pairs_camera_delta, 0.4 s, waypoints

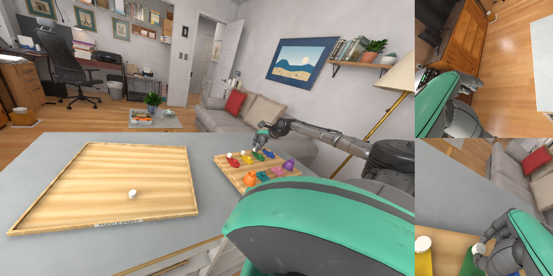R 263 54 751, -22 85 48, -12 -51 85, 7, tips 15 31 124, 15 62 125, 7 45 63, -10 42 56, -22 42 51. L -389 -7 -100, -21 86 47, 79 43 -43, 96, tips 15 12 123, 21 -106 124, 4 -106 125, -13 -107 122, -28 -104 102. Base. Head -55 20. Camera 415, 21 -85 -47

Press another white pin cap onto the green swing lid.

R: position x=-1 y=+3 z=+2 rotation rx=+0.1 ry=+0.2 rz=-0.3 grip=-7 thumb thumb_x=+3 thumb_y=+22 thumb_z=-8 index index_x=+4 index_y=-21 index_z=-8 middle middle_x=+0 middle_y=+0 middle_z=+1 ring ring_x=+0 ring_y=+1 ring_z=+1 little little_x=+0 little_y=+0 little_z=+1 | L: position x=+0 y=+0 z=+0 rotation rx=+0.0 ry=+0.0 rz=+0.1 | base forward=+0 left=+0 turn_left=+0.0
